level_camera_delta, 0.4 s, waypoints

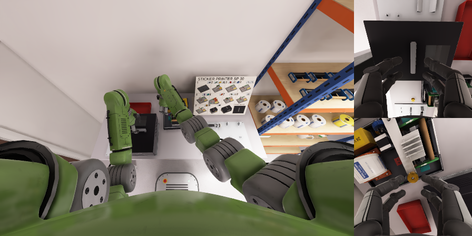R -75 706 475, 0 100 0, -30 0 -95, 34, tips 18 -25 146, 18 25 146, -18 26 147, -18 -25 147. L -252 645 313, 0 100 0, 0 0 100, 46, tips 18 31 147, 18 -31 146, -18 -31 147, -18 31 146. Base. Head 0 60. Camera 827, 0 87 50, 100 0 0

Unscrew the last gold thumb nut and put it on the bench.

R500514499500500501499t500500500i500500500m500500500r500500500 L500500500500500500501t500500500i500499500m500499500r500500500 B500500500
